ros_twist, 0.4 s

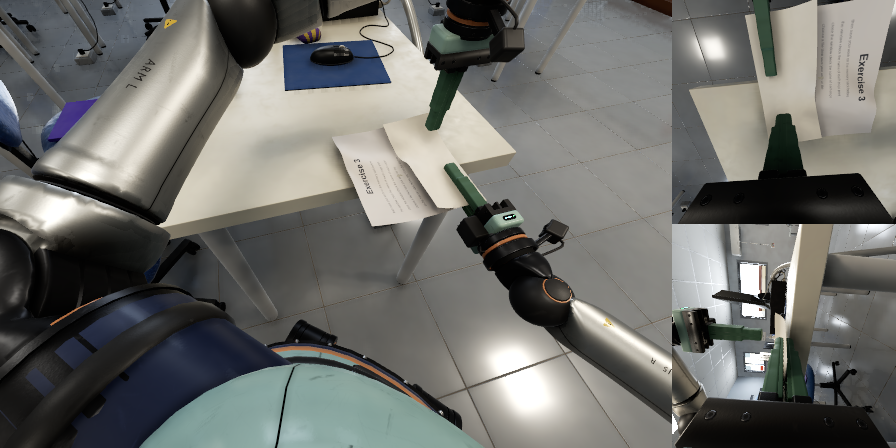R 489 26 748, 70 71 1, -1 1 -100, 2. L 529 86 803, 1 2 -100, -70 71 0, 0. Camera 102 35 1084, 49 27 -83, 49 -87 0

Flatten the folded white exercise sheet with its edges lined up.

right_twist: {linear: {x: 0.000, y: 0.000, z: 0.000}, angular: {x: 0.00, y: 0.00, z: 0.00}}
right_gripper: {position: 0.000}
left_twist: {linear: {x: -0.151, y: 0.136, z: 0.022}, angular: {x: 0.01, y: 0.02, z: 0.00}}
left_gripper: {position: 0.000}
